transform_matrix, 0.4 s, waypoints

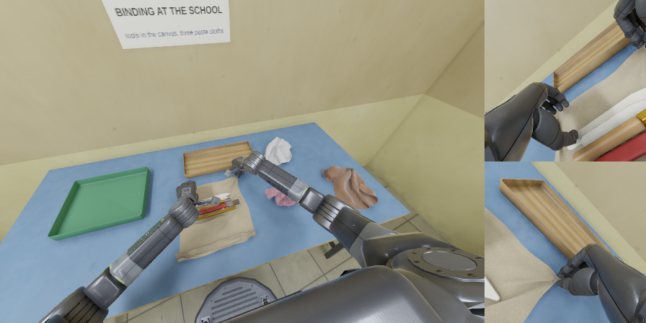R 570 -145 23, 5 0 -100, 98 21 5, 0, tips 15 42 125, 22 51 126, 4 47 126, -12 47 122, -28 49 109. L 505 70 33, 31 1 -95, -95 -1 -31, 46, tips 15 -16 124, 21 -77 125, 4 -77 126, -13 -77 122, -27 -79 109. Base. Camera 70 -22 663, 66 -19 -73, -27 -96 0
right matrix: -0.211 0.976 0.049 0.570 0.977 0.211 0.000 -0.145 -0.010 0.048 -0.999 0.023; gripper: 0.000; thumb: 0.015 0.042 0.125; index: 0.022 0.051 0.126; middle: 0.004 0.047 0.126; ring: -0.012 0.047 0.122; little: -0.028 0.049 0.109
left matrix: 0.007 -0.952 0.306 0.505 -1.000 -0.005 0.006 0.070 -0.004 -0.306 -0.952 0.033; gripper: 0.046; thumb: 0.015 -0.016 0.124; index: 0.021 -0.077 0.125; middle: 0.004 -0.077 0.126; ring: -0.013 -0.077 0.122; little: -0.027 -0.079 0.109
base: 0.000 0.000 0.000

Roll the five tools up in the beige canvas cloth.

right matrix: -0.211 0.976 0.050 0.571 0.977 0.211 0.000 -0.144 -0.011 0.048 -0.999 0.024; thumb: 0.016 0.054 0.121; index: 0.021 0.043 0.123; middle: 0.005 0.044 0.124; little: -0.028 0.050 0.109
left matrix: -0.003 -0.954 0.298 0.497 -1.000 0.004 0.001 0.064 -0.002 -0.298 -0.954 0.047; gripper: 0.047; thumb: 0.014 -0.016 0.124; little: -0.027 -0.080 0.109
